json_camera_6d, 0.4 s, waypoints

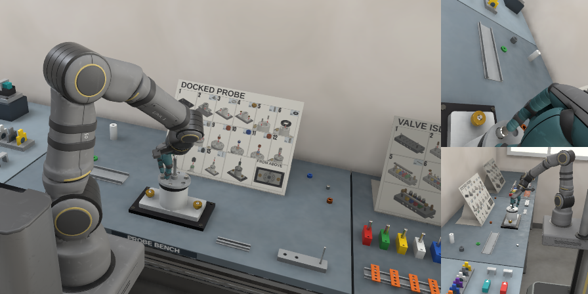R -151 69 1105, -9 87 48, -49 -46 74, 10, tips 12 24 104, 13 56 106, 6 37 59. Base. Camera 1592, 9 -87 -48
{"arm": {"position": [-0.151, 0.069, 1.105], "rotation": [-0.869, 0.167, -0.466, -0.487, -0.459, 0.743], "gripper": 0.010, "thumb": [0.012, 0.024, 0.104], "index": [0.013, 0.056, 0.106], "middle": [0.006, 0.037, 0.059]}, "base": [0.000, 0.000, 0.000]}

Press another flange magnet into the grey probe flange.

{"arm": {"position": [-0.150, 0.079, 1.108], "rotation": [-0.869, 0.166, -0.466, -0.486, -0.459, 0.744], "gripper": 0.011, "thumb": [0.012, 0.023, 0.105], "index": [0.012, 0.055, 0.106], "middle": [0.005, 0.037, 0.061]}, "base": [0.000, 0.000, 0.000]}
